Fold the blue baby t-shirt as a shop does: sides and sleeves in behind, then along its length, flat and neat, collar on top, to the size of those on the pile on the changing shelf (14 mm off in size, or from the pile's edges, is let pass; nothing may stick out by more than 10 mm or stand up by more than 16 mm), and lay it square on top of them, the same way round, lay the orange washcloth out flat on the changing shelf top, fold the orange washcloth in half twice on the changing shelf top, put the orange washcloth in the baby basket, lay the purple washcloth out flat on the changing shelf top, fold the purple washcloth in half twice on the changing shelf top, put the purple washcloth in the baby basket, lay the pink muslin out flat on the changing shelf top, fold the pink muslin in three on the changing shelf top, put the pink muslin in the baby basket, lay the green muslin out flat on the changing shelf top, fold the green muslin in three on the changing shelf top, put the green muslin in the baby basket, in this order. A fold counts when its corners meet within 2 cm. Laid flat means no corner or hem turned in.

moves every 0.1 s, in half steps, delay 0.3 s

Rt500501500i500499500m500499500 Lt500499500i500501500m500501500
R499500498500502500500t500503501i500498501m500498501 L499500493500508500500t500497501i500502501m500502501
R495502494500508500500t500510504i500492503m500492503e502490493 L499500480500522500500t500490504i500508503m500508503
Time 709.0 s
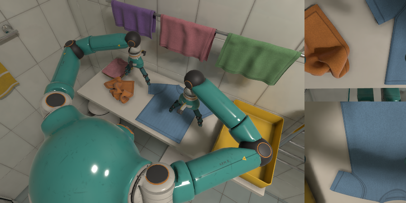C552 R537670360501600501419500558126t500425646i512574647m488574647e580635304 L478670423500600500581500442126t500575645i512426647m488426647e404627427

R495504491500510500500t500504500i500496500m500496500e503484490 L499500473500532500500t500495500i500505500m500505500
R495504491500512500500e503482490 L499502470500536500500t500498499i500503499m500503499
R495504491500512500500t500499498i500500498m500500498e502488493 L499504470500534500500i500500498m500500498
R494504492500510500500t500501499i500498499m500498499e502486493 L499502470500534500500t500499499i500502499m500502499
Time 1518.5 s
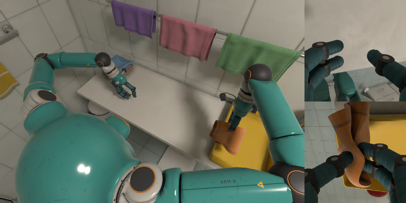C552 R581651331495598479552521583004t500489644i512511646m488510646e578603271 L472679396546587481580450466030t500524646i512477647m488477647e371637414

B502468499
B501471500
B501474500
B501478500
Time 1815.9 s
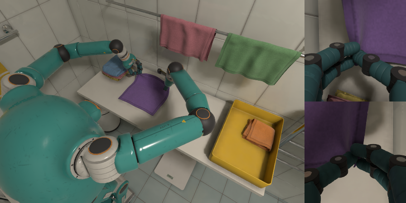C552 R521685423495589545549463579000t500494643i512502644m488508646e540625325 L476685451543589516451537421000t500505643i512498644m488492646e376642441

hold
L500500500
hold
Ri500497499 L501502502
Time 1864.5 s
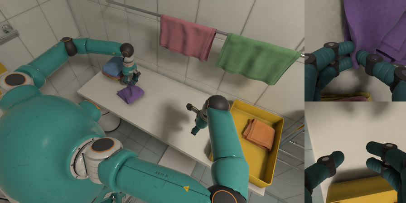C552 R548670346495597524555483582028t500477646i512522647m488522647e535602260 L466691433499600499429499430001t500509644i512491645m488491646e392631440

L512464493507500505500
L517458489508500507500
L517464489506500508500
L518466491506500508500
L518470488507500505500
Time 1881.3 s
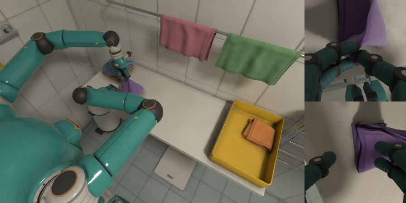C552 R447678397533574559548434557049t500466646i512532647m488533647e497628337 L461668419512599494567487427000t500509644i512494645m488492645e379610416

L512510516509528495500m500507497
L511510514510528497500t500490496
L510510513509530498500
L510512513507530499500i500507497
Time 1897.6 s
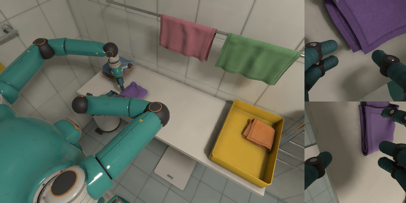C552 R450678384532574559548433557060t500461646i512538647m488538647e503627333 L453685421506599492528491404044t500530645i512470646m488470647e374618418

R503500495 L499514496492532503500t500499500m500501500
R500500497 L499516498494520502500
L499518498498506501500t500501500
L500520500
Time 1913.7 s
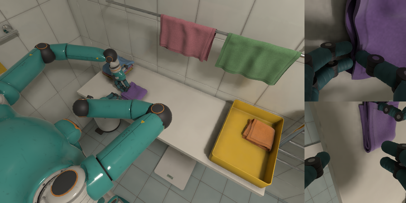C552 R451678382531574559547434558066t500458646i512541647m488541647e504627331 L457695422519597487580477445002t500509642i512488644m488490644e372625419

L503500498t500497499i500503499
L503500498500500500500t500497499i500503499m500504499
L503500498502500503500
L503500498504500505500t500497500
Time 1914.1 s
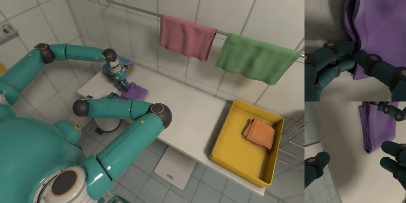C552 R451678382531574559547434558066t500458646i512541647m488541647e504627331 L457694421521597485580474446000t500506642i512491644m488493644e371625419

L503500498504500505500i500502500
L504498499504500505500m500502500
L504498499504500505500t500497499i500503500m500503500
Lm500504499
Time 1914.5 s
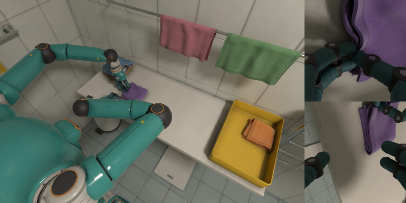C552 R451678382531574559547434558066t500458646i512541647m488541647e504627331 L458694421519597487580478445000t500504642i512493644m488494644e373625419

Lt500497499i500503499
Li500503499m500504499
Lt500496499
hold
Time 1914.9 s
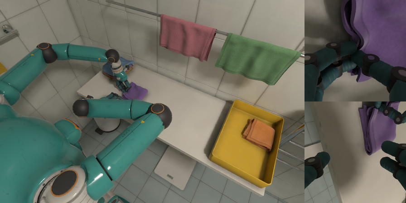C552 R451678382531574559547434558066t500458646i512541647m488541647e504627331 L458694421517598489581480445000t500504642i512495644m488496645e375624418

L500496500i500503499m500504498
L502490499t500496498m500505498
L502488499
L502488499t500496498
L502488499
L503488498
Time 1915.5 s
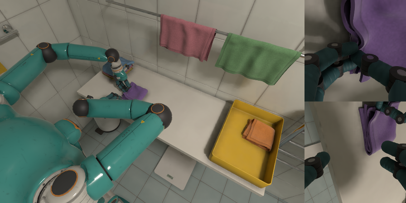C552 R451678382531574559547434558066t500458646i512541647m488541647e504627331 L458692420517598489581480445000t500503643i512495644m488497644e375623418

L502492499i500503499m500503499
hold
hold
hold
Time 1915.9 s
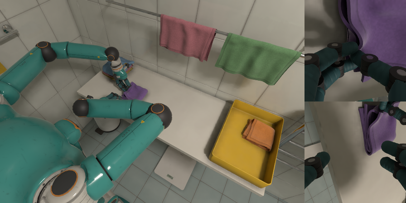C552 R451678382531574559547434558066t500458646i512541647m488541647e504627331 L459690420517598489581480445000t500502642i512495644m488497644e375622418

L499506498
L498510497
L495512497
L496510498
L497508500
L497506500
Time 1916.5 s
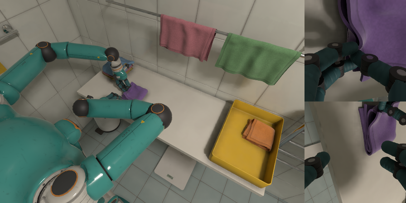C552 R451678382531574559547434558066t500458646i512541647m488541647e504627331 L458691420517598489581480445000t500502642i512495644m488497644e374623419

L497502500t500499500i500501500m500501500
L496500501t500506502i500496502m500495501
L495498504t500511503i500492502m500490502
L495498504i500493502m500492502
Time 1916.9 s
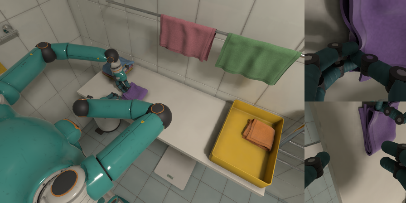C552 R451678382531574559547434558066t500458646i512541647m488541647e504627331 L458693420517598489581480445000t500502642i512495644m488497644e374623419

L495498504t500510501i500492501m500491501
L494498502t500505500i500496500m500495500
L495494504t500506500i500494500m500494500
L497490502
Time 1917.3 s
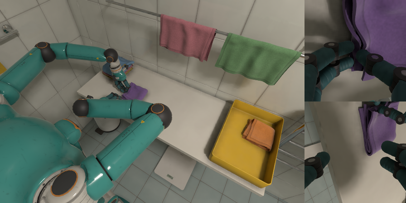C552 R451678382531574559547434558066t500458646i512541647m488541647e504627331 L457693420517598489581480445007t500512645i512489646m488489647e373623419

L498486504t500504500i500495500m500495500
L498482504t500504500i500496500m500496500
L498480504505506503500t500507500i500493500m500493500
L501480504512512506500t500504500i500496500m500496500
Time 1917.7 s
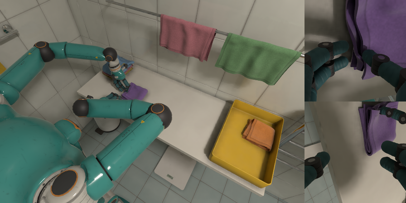C552 R451678382531574559547434558066t500458646i512541647m488541647e504627331 L456691421517598489581480445020t500519645i512482646m488482647e372622419

L505480506515514506500t500509500i500491500m500491500
L506480508514514504500t500504500i500496500m500496500
L507478509513514507500t500511500i500489500m500489500
L507478509512514506500
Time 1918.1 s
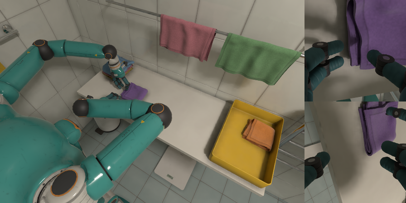C552 R451678382531574559547434558066t500458646i512541647m488541647e504627331 L456687422514599494578485439032t500525645i512476646m488476647e374619419

L505484506508508504500
hold
hold
hold
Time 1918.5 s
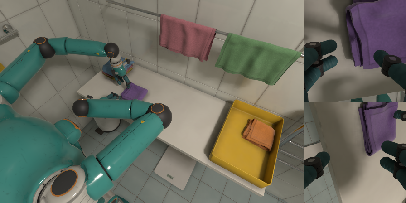C552 R451678382531574559547434558066t500458646i512541647m488541647e504627331 L457682424510599502572494431053t500536645i512466646m488466647e377615417

L508512491500492503500t500496500i500504500m500504500
L515524483497484505500t500491500i500509500m500509500
L517528479496482508500t500498500i500501500m500502500
L515524483496480508500t500495499i500504499m500504499
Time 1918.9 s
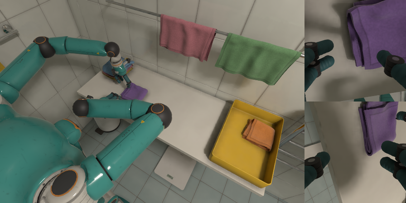C552 R450678382531574559547433558066t500458646i512541647m488541647e504627331 L458683424509600502574495432054t500536645i512465646m488465647e378616417

L510522487498480507500t500494500i500506500m500507500
L507520492497482505500t500489500i500511500m500512500
L503518498498488504500t500499500i500500501m500501500
L500516500t500495499i500504499m500504499
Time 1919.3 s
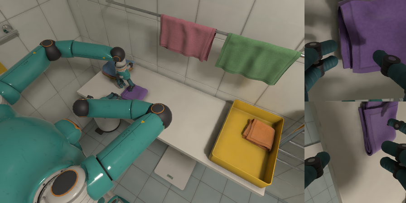C552 R451678382531574559547434558066t500458646i512541647m488541647e504627331 L460688420503600501582498442043t500530645i512470646m488470646e383618415

L500514500t500496500i500505500m500504500
L500512500t500496499i500504499m500504499
L500512500t500499501i500502501m500502501
L500510500t500499500i500501500m500501500
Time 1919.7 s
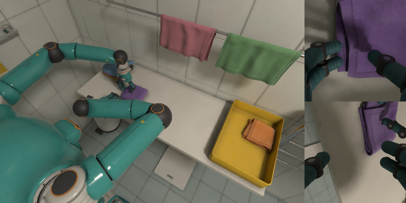C552 R451678382531574559547434558066t500458646i512541647m488541647e504627331 L461692419501600500586499448027t500522645i512478646m488478646e386621414

Lt500495499i500504499m500504499
Lt500490497i500508498m500508498
Li500508498
Lt500493498m500506499
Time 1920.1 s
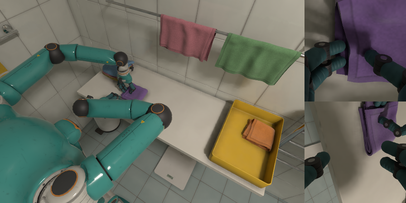C552 R451678382531574559547434558066t500458646i512541647m488541647e504627331 L461694419501600500586499448023t500521645i512480646m488481646e386622414

Lt500498500m500503500
Lt500501501i500500501m500501500
L502500499t500504502i500498501m500497501
Lt500505502i500497501m500496501
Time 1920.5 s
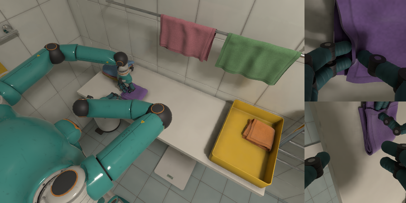C552 R451678382531574559547434558066t500458646i512541647m488541647e504627331 L461694419501600500586499448006t500511643i512488644m488489645e386622414

L503500498t500505502i500497501
L503500498499500498500t500501501i500499501m500499501
L503500498t500496499i500503499m500503499
L502500499t500492497i500507498m500507498
L504500499t500491497i500507498m500507498
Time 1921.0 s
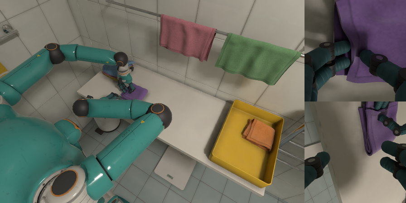C552 R451678382531574559547434558066t500458646i512541647m488541647e504627331 L461694419501600500586499448013t500515644i512485646m488486646e387622414

hold
L502500499t500495499i500504499m500504499
L502500499i500504499m500504499
L503500498
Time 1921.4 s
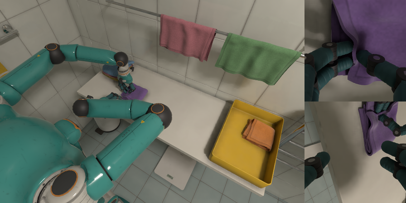C552 R451678382531574559547434558066t500458646i512541647m488541647e504627331 L462694419502600499586498448001t500509643i512490644m488491644e387622414

Lt500495498i500504499m500505499
L503500498i500505499
hold
Lt500494498
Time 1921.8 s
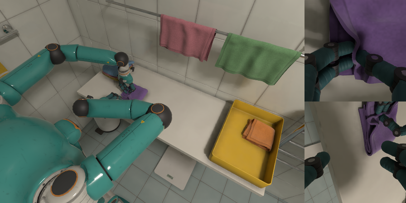C552 R451678382531574559547434558066t500458646i512541647m488541647e504627331 L462694418502600499586498448000t500508643i512491645m488491645e387622414

L503500500m500506498
L504500499501500502500i500505498
hold
Lt500493497
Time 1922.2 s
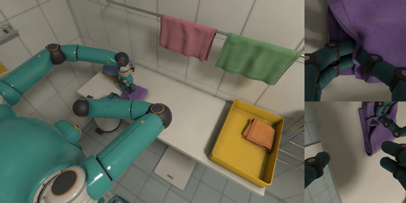C552 R451678382531574559547434558066t500458646i512541647m488541647e504627331 L463694418502600499586498448000t500508644i512492645m488491645e388622413

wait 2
L500494500
L500488503
L500488503
L500492503
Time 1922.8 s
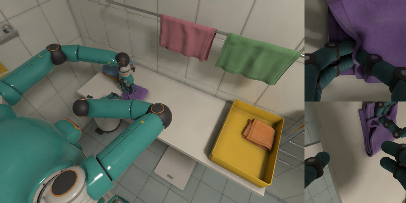C552 R451678382531574559547434558066t500458646i512541647m488541647e504627331 L463694418501600500586499448000t500508644i512492645m488491645e389622413

L500496503
L499498506
L498500507
L496500508
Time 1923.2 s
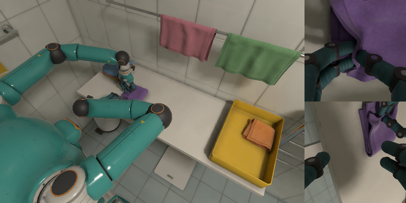C552 R451678382531574559547434558066t500458646i512541647m488541647e504627331 L463692418501600500586499448000t500508644i512492645m488491645e388621413

L496502508
L496502508
L495502509
L495502509
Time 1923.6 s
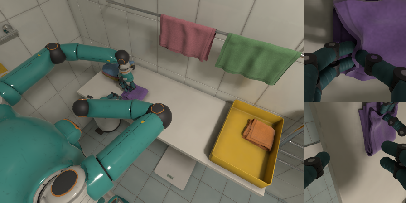C552 R451678382531574559547434558066t500458646i512541647m488541647e504627331 L463691420501600500586499448000t500508644i512492645m488491645e388621413

L498502507
hold
L500500500
hold
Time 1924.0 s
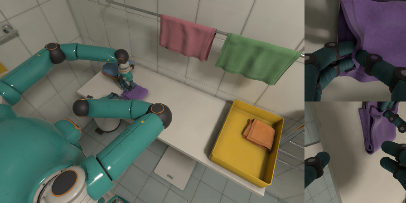C552 R451678382531574559547434558066t500458646i512541647m488541647e504627331 L462692422501600500586499448000t500508644i512492645m488491645e387621414

hold
L499504498
L498508497
L495508497
L496504498
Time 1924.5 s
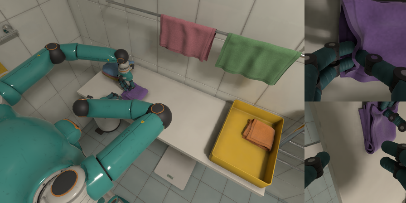C552 R451678382531574559547434558066t500458646i512541647m488541647e504627331 L462692422501600500586499448000t500508644i512492645m488491645e387621414

L497502500t500496499i500504499m500504499
L496502501t500503500i500498500m500498500
L494500502t500507502i500494501m500494501
L494500502t500508502i500493501m500494501
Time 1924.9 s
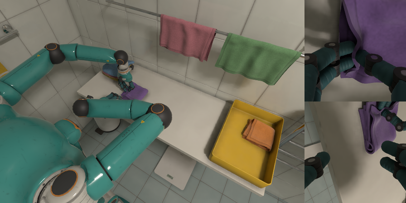C552 R451678382531574559547434558066t500458646i512541647m488541647e504627331 L461693421501600500586499448000t500508644i512491645m488491646e387622414

L492500503t500510501i500492501m500492501
L494498505t500505500i500495500m500495500
L492498506t500505500i500496500m500495500
L491496505t500504500i500496500m500496500
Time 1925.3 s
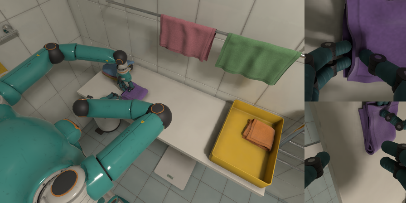C552 R451678382531574559547434558066t500458646i512541647m488541647e504627331 L459693422501600500586499448015t500517645i512485646m488485647e385621415

L491496505t500503500
L491494505t500504500i500496500m500496500
L495492504500506497500t500504500i500495500m500495500
L498488501502512496500
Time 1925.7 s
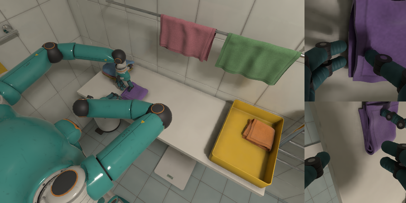C552 R451678382531574559547434558066t500458646i512541647m488541647e504627331 L458692423501600500586499448025t500522645i512480646m488480647e383621415

L498484501503516495500t500505500i500494500m500494500
L498480501503516495500i500496500m500496500
L498478501503514495500t500507500i500493500m500493500
L498474501503514495500t500504500i500496500m500496500e487480503
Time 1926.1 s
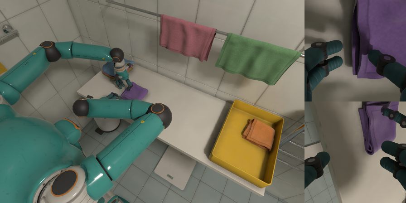C552 R451678382531574559547434558066t500458646i512541647m488541647e504627331 L457690424504600501581498442035t500527645i512475647m488475647e381620416

L501470502502516493500t500507500i500493500m500493500e487478503
L501470502501514494500
L498484501500508497500
L500494500i500498500m500498500
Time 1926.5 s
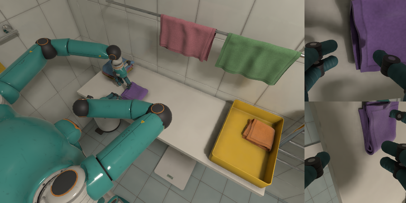C552 R451678382531574560547433558066t500458646i512541647m488541647e504627331 L457684424508600503574496433048t500533645i512468647m488468647e378616417

hold
hold
R518500488495498504500 L516494508504500499500t500497500i500502500m500502500
R538500474489496506500t500501500i500499500m500499500 L530490515508500497500t500494499i500505499m500505499
R552500466486494508500 L538492516508500497500t500498500i500501500m500501500
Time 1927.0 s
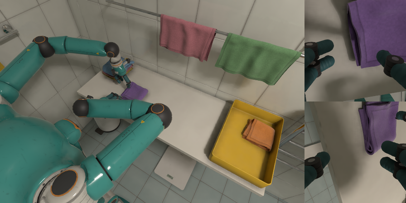C552 R451678382531574559547434558066t500458646i512541647m488541647e504627331 L457682424510599503572495431055t500537645i512465647m488465647e377615417

R554502465487494510500 L541496516508500497500t500495500i500504500m500504500
R553502463487496510500 L545498518510500497500t500500501i500500501m500500501
R556502461486496508500 L546498519510498497500t500496500i500503500m500503500
R568504454486496508500t500504500i500497500m500497500 L556504522512498498500t500498500i500503500m500503500
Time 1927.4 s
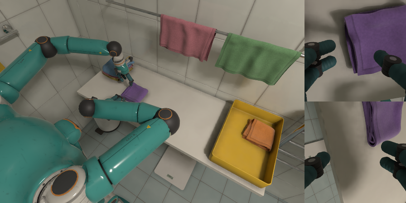C552 R457678377527579555548439563065t500459646i512541647m488540647e512625323 L462681426511599506572496430048t500533645i512467646m488468646e381615416

R577506449486496508500t500502500i500498500m500498500 L564512523514500502500t500497499
R571508454485494510500t500504500i500496500m500496500 L562518520515500503500t500494498i500505499m500505499
R555506464485494510500t500500499i500499500m500499500 L549522517514498502500t500499500i500501500m500501500
R531502481t500499500 L526526510508500501500t500496500i500503500m500503500
